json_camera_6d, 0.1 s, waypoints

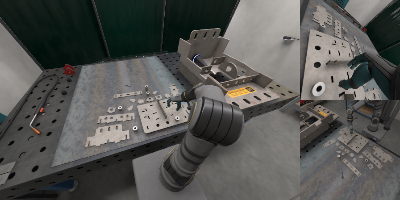R 156 48 667, 1 68 73, -85 -38 36, 46, tips 13 10 105, 18 68 105, 4 69 105. Base. Camera 628, 0 -69 -73
{"arm": {"position": [0.156, 0.048, 0.667], "rotation": [-0.525, 0.628, -0.575, -0.851, -0.381, 0.361], "gripper": 0.046, "thumb": [0.013, 0.010, 0.105], "index": [0.018, 0.068, 0.105], "middle": [0.004, 0.069, 0.105]}, "base": [0.000, 0.000, 0.000]}

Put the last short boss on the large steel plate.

{"arm": {"position": [0.179, 0.084, 0.653], "rotation": [-0.414, 0.660, -0.627, -0.910, -0.301, 0.285], "gripper": 0.047, "thumb": [0.013, 0.010, 0.105], "index": [0.018, 0.069, 0.105], "middle": [0.004, 0.069, 0.105]}, "base": [0.000, 0.000, 0.000]}
